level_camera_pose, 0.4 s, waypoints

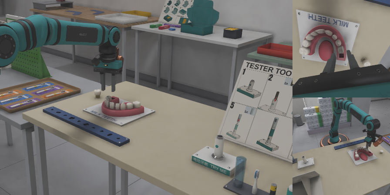R -149 514 1510, 0 100 -1, -96 1 29, 35. Camera 1404, 1 34 94, 100 -2 0
R463629627500600499404501529035

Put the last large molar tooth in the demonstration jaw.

R450628653501600501402501481052
